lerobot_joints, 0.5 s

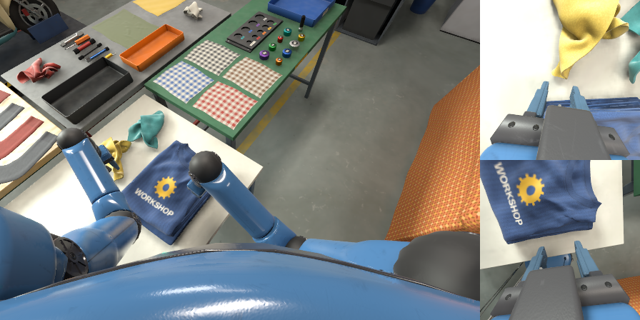R joints -51 9 114 -1 -109 -4, 358 119 997, 17 18 -97, 81 -58 4, 56. L joints 37 19 83 -1 -98 3, 463 510 898, 4 5 -100, 64 -77 -2, 44. Torso joints 759. Base. Head 0 62. Camera 95 0 1666, 47 0 -88, 0 -100 0
{"right_j1.pos": -51.0, "right_j2.pos": 9.1, "right_j3.pos": 114.0, "right_j4.pos": -1.3, "right_j5.pos": -108.9, "right_j6.pos": -4.2, "right_grip.pos": 60, "left_j1.pos": 37.1, "left_j2.pos": 18.6, "left_j3.pos": 83.5, "left_j4.pos": -1.2, "left_j5.pos": -98.3, "left_j6.pos": 2.5, "left_grip.pos": 47, "t1.pos": 758.9, "forward.pos": 0.0, "left.pos": 0.0, "turn_left.pos": 0.0, "pan.pos": 0.0, "tilt.pos": 61.8}

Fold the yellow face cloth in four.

{"right_j1.pos": -51.0, "right_j2.pos": 9.1, "right_j3.pos": 114.0, "right_j4.pos": -1.3, "right_j5.pos": -108.9, "right_j6.pos": -4.2, "right_grip.pos": 60, "left_j1.pos": 38.6, "left_j2.pos": 19.6, "left_j3.pos": 81.6, "left_j4.pos": -0.4, "left_j5.pos": -98.3, "left_j6.pos": -13.5, "left_grip.pos": 52, "t1.pos": 758.9, "forward.pos": 0.1, "left.pos": -0.1, "turn_left.pos": 0.0, "pan.pos": 0.0, "tilt.pos": 61.8}
